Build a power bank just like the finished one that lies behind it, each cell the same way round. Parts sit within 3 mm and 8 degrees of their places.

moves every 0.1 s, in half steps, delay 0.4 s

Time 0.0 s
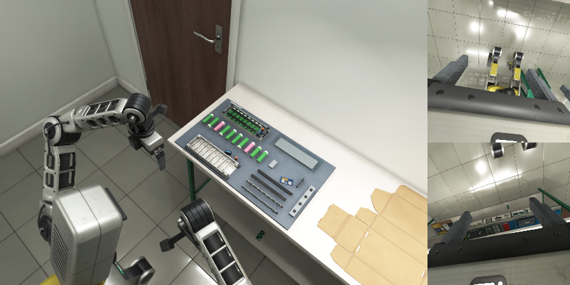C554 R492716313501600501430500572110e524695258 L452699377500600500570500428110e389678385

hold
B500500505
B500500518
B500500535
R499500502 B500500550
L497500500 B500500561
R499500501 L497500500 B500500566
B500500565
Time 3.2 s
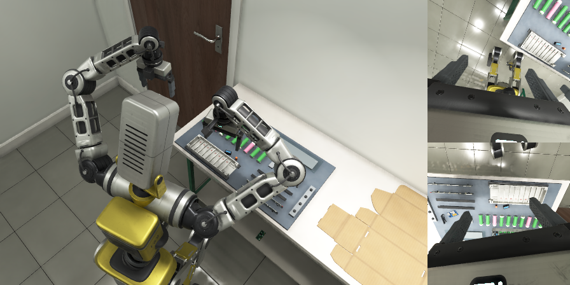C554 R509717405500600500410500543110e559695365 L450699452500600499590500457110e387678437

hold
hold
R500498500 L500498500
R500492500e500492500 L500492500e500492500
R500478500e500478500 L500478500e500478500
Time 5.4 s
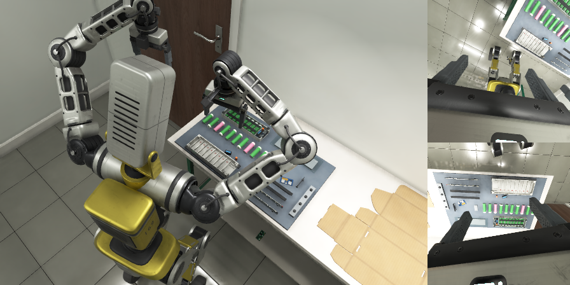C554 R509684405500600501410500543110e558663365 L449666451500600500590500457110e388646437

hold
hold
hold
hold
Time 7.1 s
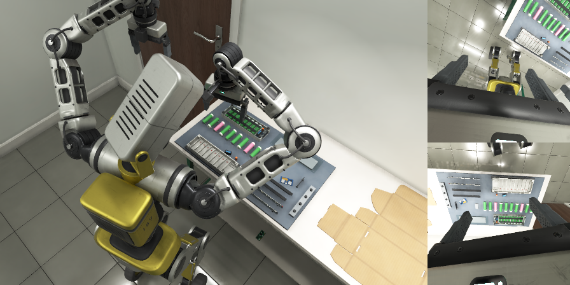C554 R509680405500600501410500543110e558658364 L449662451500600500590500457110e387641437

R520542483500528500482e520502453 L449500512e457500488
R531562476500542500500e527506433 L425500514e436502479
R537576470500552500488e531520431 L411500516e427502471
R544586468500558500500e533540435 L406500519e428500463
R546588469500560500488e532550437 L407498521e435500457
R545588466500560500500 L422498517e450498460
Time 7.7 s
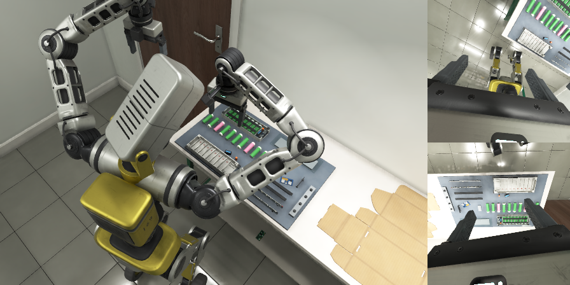C554 R512686402501600501417500555092e562659356 L442662453500600500590500457110e379641435

R544586465500560500488 L440498513e466498469
R544588465500560500500 L468500506e482498484
R542588467500562500488 L490500503
R541586466500560500500
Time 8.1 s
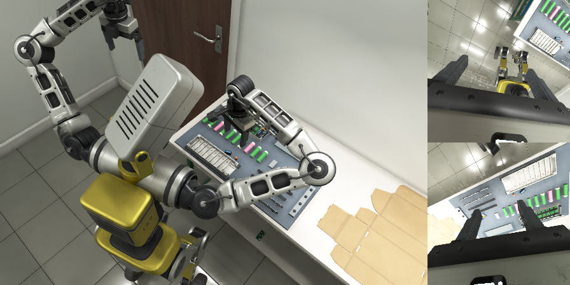C554 R521705395501600500448500586068e569669342 L422662457501600499590499457110e365641426

R542584464500560500488
R542586464500560500500
R542588467501560498488
R542588467500560497500 L500500500
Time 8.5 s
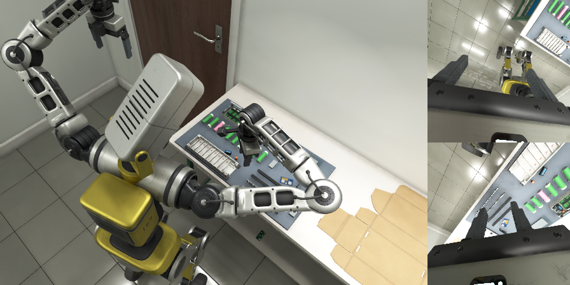C554 R530724388500600500492500600044e571681328 L416662459500600499590499457110e362641425

R543586470498558499493
R536578472500548500500
R528568476500536500500
R516554485501522498500
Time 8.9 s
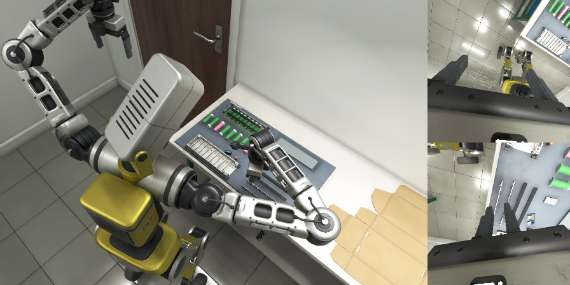C554 R539743380501600500536500593020e569692313 L417662459500600500590500457110e362641425

R506540495
R503520500500502500500
hold
R500500500
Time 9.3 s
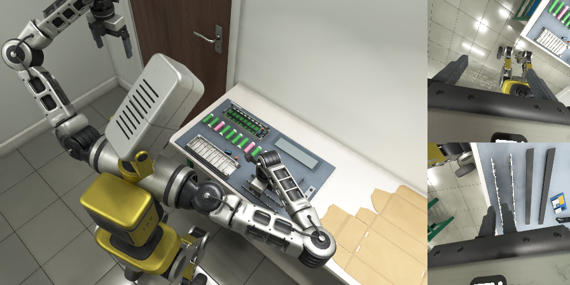C554 R546759375500600499565501576013e566696306 L416662458500600500590500457110e362641425

hold
hold
R497508500
R496514502
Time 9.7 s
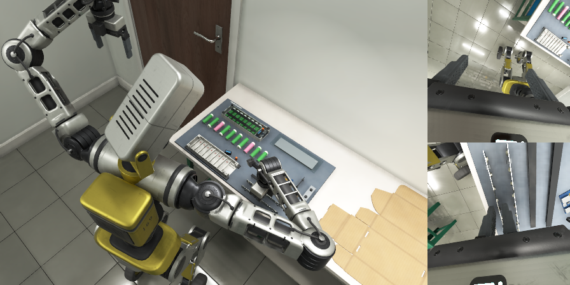C554 R547763374501600499566500575013e566696306 L416662459500600500590500457110e362641425

R497512500
R500508500
hold
hold
R500500500500500500487
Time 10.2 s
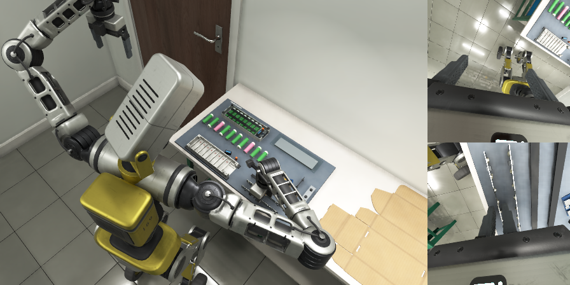C554 R546765375501600499566500575013e567696307 L416662459500600500590500457110e362641425

hold
hold
hold
hold
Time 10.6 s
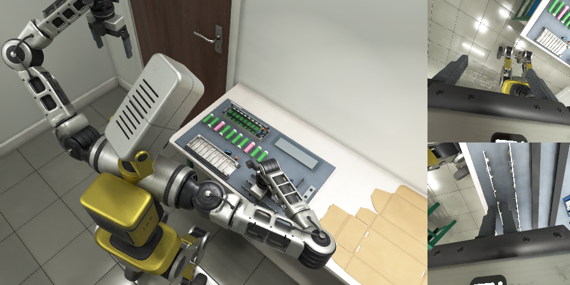C554 R546766375500600499566500575009e566696307 L416662459500600500590500457110e362641425

hold
R499476502
R492454507
R468450526499500502500
R443460550498500503500
R425478567496500502500e533460622
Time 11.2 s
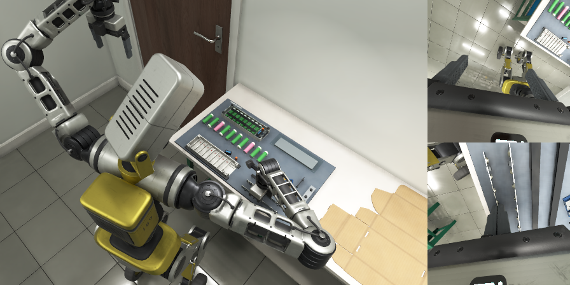C554 R546765375501600499566500575000e566696307 L416662459500600500590500457110e362641425

R417492568495500504500e522456644
R417496568495500504500e508460643
R416500569496500505500e493472640
R416500572498500506500e477478635
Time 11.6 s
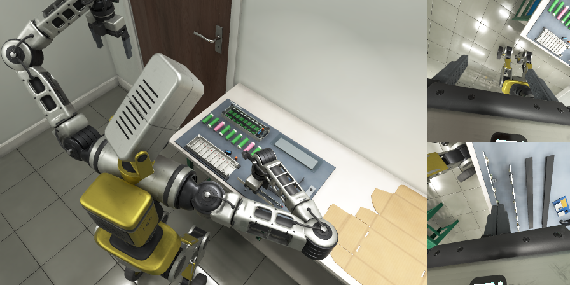C554 R538756382499600498566502575000e572691323 L417662459500600500590500457110e363641425

R415498571498500506500
R415498571496500505500
R416502572496500505500
R420504570498500503500
